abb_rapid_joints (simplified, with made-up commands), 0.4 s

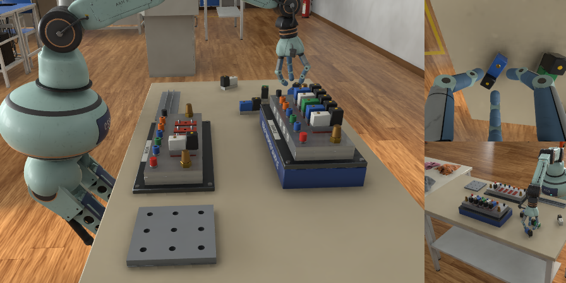R joints -10 56 46 -5 61 -133, 689 112 889, 15 -2 -99, -81 57 -14, 43, tips 0 -30 147, 25 15 146, -25 14 146. Torso joints 255. Base. Camera 376 -1178 1294, 2 90 -44, 100 -3 -2
MoveAbsJ [-9.9,56.1,45.8,-4.7,61.0,-133.4], v10, fine, tool0;
g_MoveTo 43.0;
Set_thumb [0.0,-30.0,146.7];
Set_index [25.3,14.5,146.4];
Set_middle [-25.5,14.4,146.2];
Set_torso [255.0];
Set_base [0.0,0.0,0.0];

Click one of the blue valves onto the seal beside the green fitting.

MoveAbsJ [-9.9,58.4,46.9,-4.9,57.6,-133.1], v100, fine, tool0;
g_MoveTo 51.6;
Set_thumb [0.0,-34.2,146.6];
Set_index [29.0,16.6,146.3];
Set_middle [-29.1,16.5,146.2];
Set_base [0.1,0.0,0.0];
